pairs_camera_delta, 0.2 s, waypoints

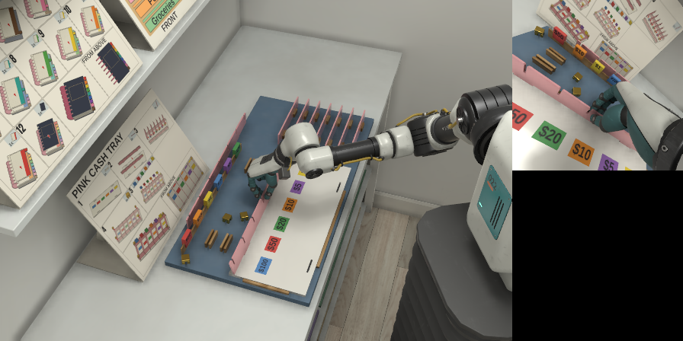R 20 65 1646, 6 75 66, -95 -15 26, 0, tips 15 39 124, 24 53 125, 6 52 126, -10 43 56, -22 42 51. Base. Camera 1261, -2 -71 -70

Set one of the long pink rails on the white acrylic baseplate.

position x=+3 y=+1 z=-1 rotation rx=+1.3 ry=-3.0 rz=+3.0 thumb thumb_x=+1 thumb_y=+14 thumb_z=-5 index index_x=-1 index_y=-6 index_z=-2 middle middle_x=-1 middle_y=-8 middle_z=-4 ring ring_x=+0 ring_y=+0 ring_z=+0 little little_x=+1 little_y=-1 little_z=+0 | base forward=+0 left=+0 turn_left=+0.0
